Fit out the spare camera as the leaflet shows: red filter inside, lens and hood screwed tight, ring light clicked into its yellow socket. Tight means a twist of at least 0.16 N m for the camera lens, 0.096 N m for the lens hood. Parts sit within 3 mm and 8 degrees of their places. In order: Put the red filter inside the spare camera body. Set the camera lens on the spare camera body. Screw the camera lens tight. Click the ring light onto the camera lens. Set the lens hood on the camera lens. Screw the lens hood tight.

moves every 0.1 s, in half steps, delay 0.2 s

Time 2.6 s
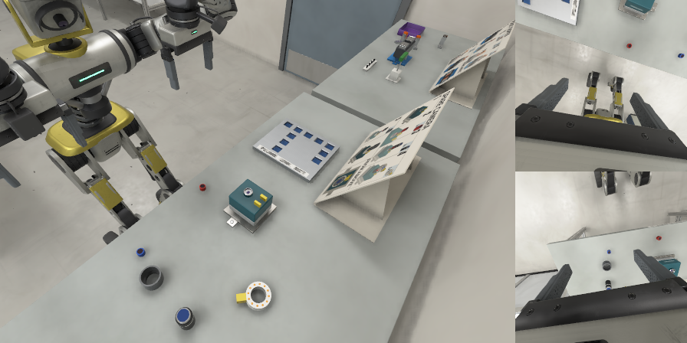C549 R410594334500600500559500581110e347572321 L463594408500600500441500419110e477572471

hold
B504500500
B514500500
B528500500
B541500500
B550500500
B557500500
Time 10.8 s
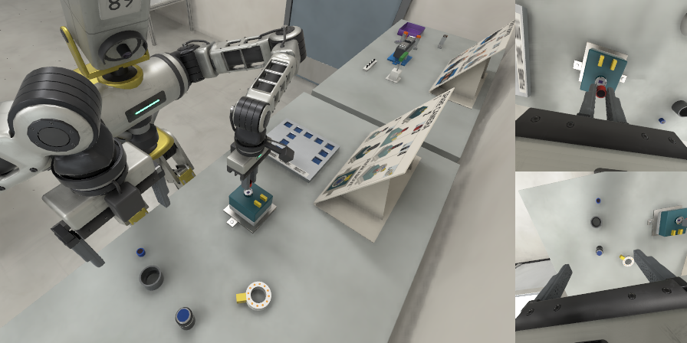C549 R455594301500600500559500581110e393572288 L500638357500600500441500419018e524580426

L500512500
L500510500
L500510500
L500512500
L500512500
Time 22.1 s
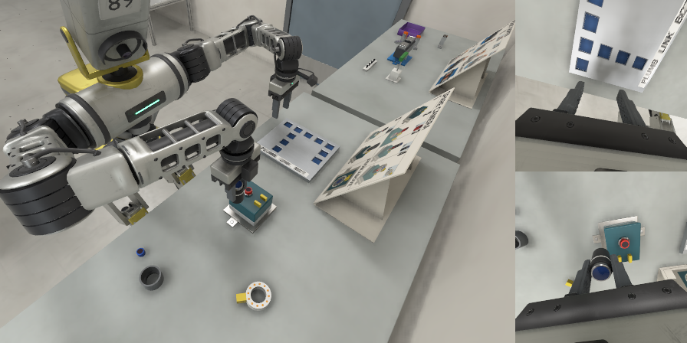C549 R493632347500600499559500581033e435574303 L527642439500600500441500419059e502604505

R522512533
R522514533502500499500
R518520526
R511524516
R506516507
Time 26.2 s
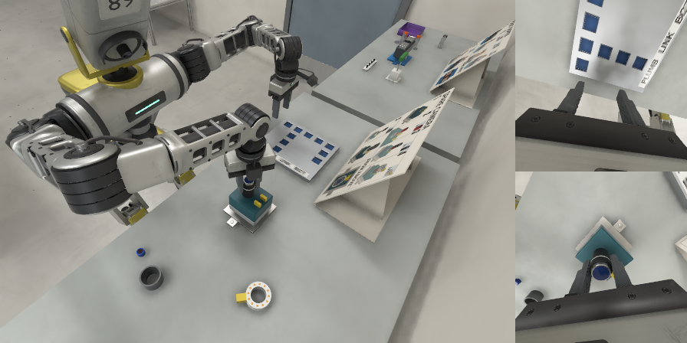C549 R500642357500600500598500522033e445576312 L527642439500600500441500419059e502604505

R500504500500570500500
R500504500500570500500
R500502500500570500500
R500502500500570500500
R500504500500570500500
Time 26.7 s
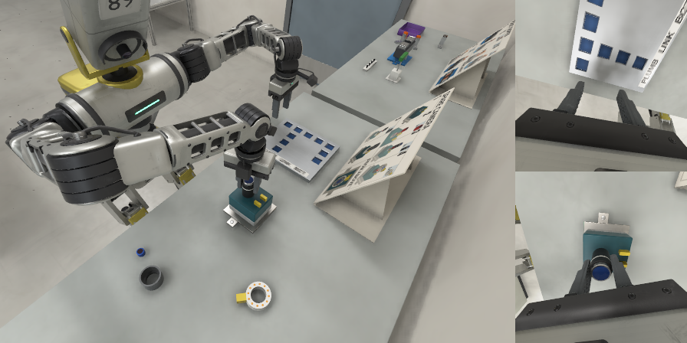C549 R500642357500600500590500457033e444573314 L527642439500600500441500419059e502604505

R500502500500570500500
R500502500500570500500
R500502500500570500500
R500504500500570500500
R499502498500570500500
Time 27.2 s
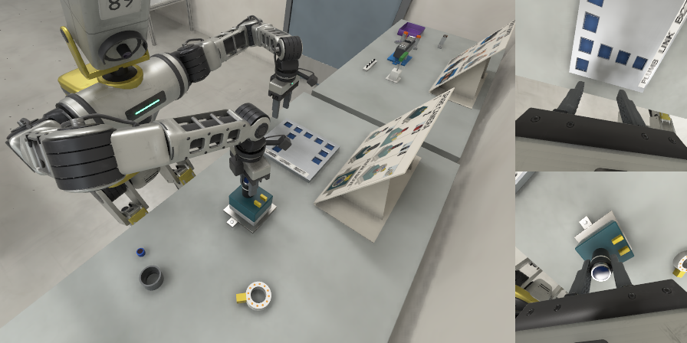C549 R500642358500600500544500410033e443569316 L527642439500600500441500419059e502604505

R501502498500570500500
R501502498500570500500
R501502498500570500500
R501504498500570500500
R501502498500570500500
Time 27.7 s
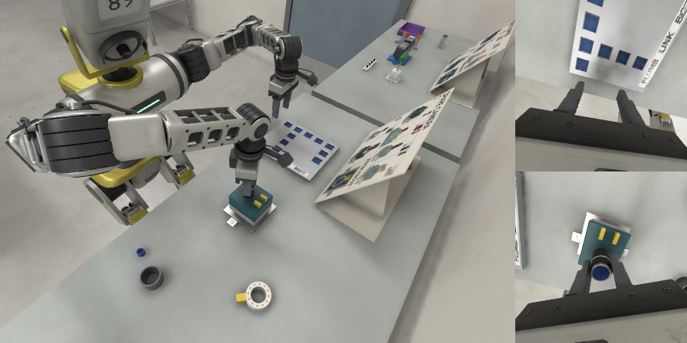C549 R500642358500600500479500402033e443565319 L527642439500600500441500419059e502604505

R501502498500570500500
R501502498500570500500
R499502498500570500500
R499504498500570500500
R499502498500568500500
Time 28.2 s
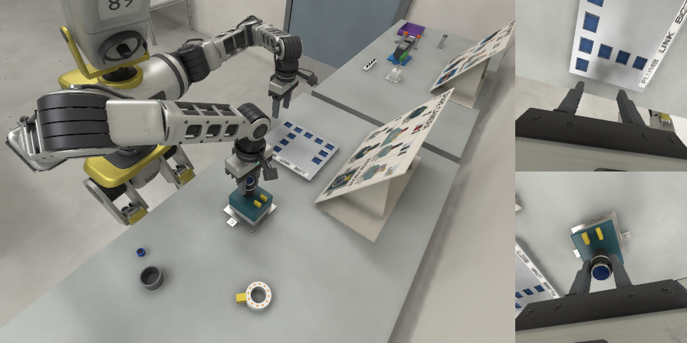C549 R500642358500600500428500431033e442561323 L527642439500600500441500419059e502604505

R499502498500568500500
R499502498500570500500
R499504496500570500500
R499504496500570500500
R499502496500570500500
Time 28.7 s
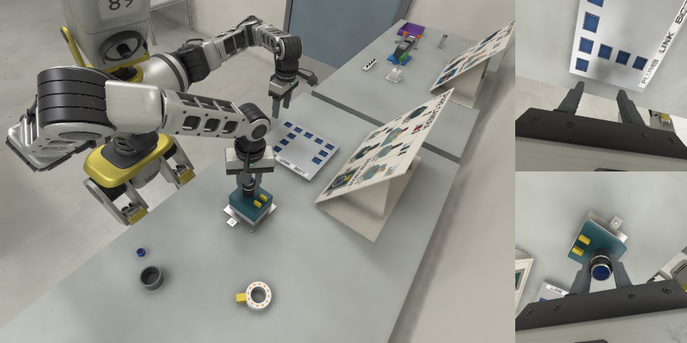C549 R500642358500600500400500496033e441557328 L527642439500600500441500419059e502604505

R499502496500562500500
R499502496498534501500
R499502496498510501500
hold
hold
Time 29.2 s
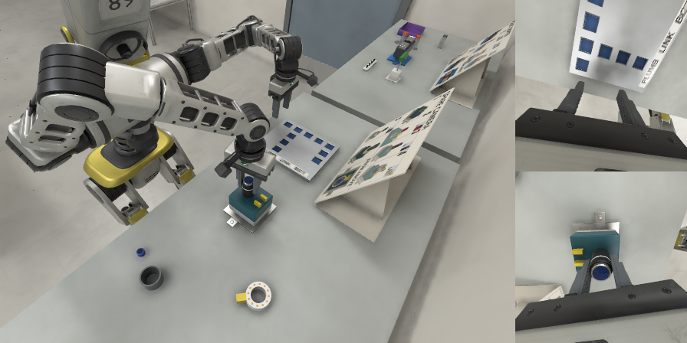C549 R500642358500600501412500548033e441553334 L527642439500600500441500419059e502604505

hold
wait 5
R500500500500500500518
hold
hold
hold
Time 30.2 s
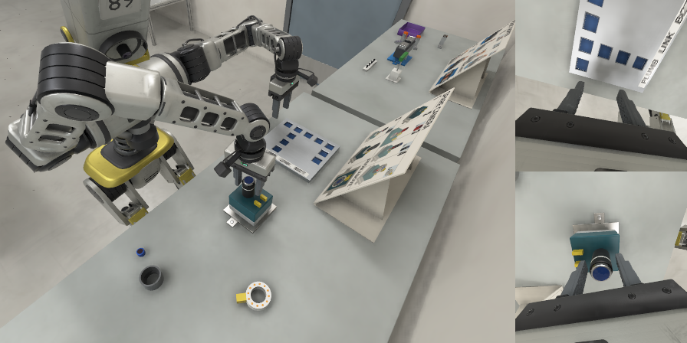C549 R500642358500600500414500550051e441553334 L527642439500600500441500419059e502604505

hold
R500500500500498500500
R500500500500464500500
R500500500500416500500
R500500500500390500500
R500500500500384500500
R500500500500382500500
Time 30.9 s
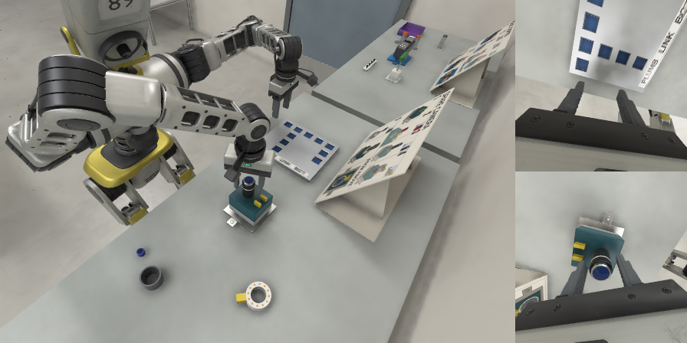C549 R500642358500600500402500521051e441555331 L527642439500600500441500419059e502604505

R500500500500382500500
R500500500500382500500
R500500500500382500500
R500500500500382500500
R500502500500382500500
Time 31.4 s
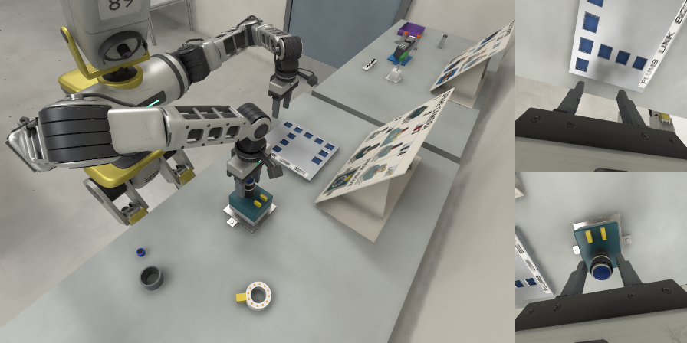C549 R500642358500600500438500422051e443564321 L527642439500600500441500419059e502604505

R500502500500382500500
R500500500500382500500
R500500500500382500500
R500500500500384500500
R500500500500418500500
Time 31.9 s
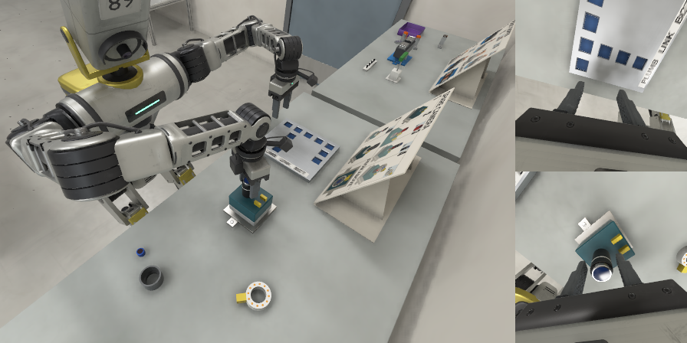C549 R500642358500600500544500410051e444572314 L527642439500600500441500419059e502604505

R500500500500464500500
hold
hold
hold
R500500500500502500496
hold
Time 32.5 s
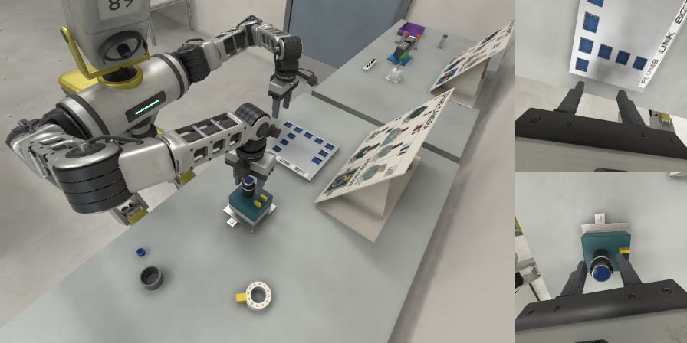C549 R500642358500600500587500451051e445577312 L527642439500600500441500419059e502604505

R500500500500500500496
hold
R500500500500500500496
hold
R500500500500500500496
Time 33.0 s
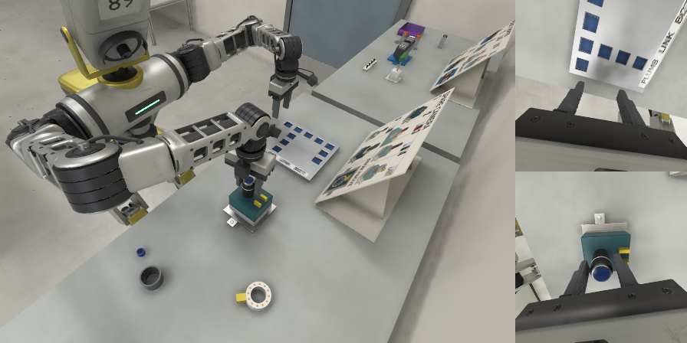C549 R500642358500600500587500450040e445577312 L527642439500600500441500419059e502604505

hold
R500500500500500500496
hold
R500500500500500500496
hold
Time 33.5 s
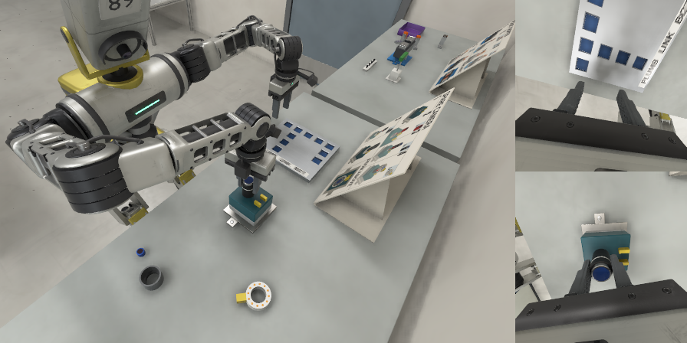C549 R500642358500600500587500450033e445577312 L527642439500600500441500419059e502604505

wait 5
R500500500500504500500
R500500500500516500500
R500500500500526500500
R500500500500530500500
R500500500500530500500
R500500500500530500500
R500500500500530500500
